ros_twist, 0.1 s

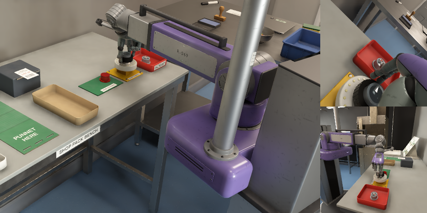R 673 -50 78, -1 0 -100, 39 -92 -1, 68, tips 15 6 122, 24 89 123, 6 89 123, -9 31 75, -18 32 65. Base. Camera -555 883 776, 63 -59 -51, -63 -77 12

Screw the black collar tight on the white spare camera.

twist: {linear: {x: 0.000, y: 0.000, z: 0.000}, angular: {x: 0.01, y: 0.03, z: 1.94}}
gripper: {position: 0.068}
thumb: {thumb_x: 0.000, thumb_y: 0.000, thumb_z: 0.000}
index: {index_x: 0.000, index_y: 0.000, index_z: 0.000}
middle: {middle_x: 0.000, middle_y: 0.000, middle_z: 0.000}
ring: {ring_x: 0.000, ring_y: 0.000, ring_z: 0.000}
little: {little_x: 0.001, little_y: -0.001, little_z: 0.018}
cmd_vel: {linear: {x: 0.000, y: 0.000}, angular: {z: 0.00}}
